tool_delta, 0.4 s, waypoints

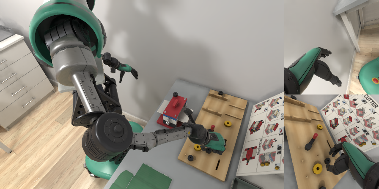R 225 749 371, 0 100 0, 99 0 13, 34, tips 15 22 124, 24 72 125, 6 71 125, -10 40 66, -21 39 59. L -176 835 954, 0 100 0, -97 0 -24, 96, tips 15 12 123, 21 -106 124, 4 -106 125, -13 -107 122, -28 -104 102. Base. Camera 1579, -7 72 69, 100 9 0

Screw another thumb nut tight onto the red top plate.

R500500519500500500501t500499500i500501500m499500500r500500500l500500500 L500500500500500500500 B500500500
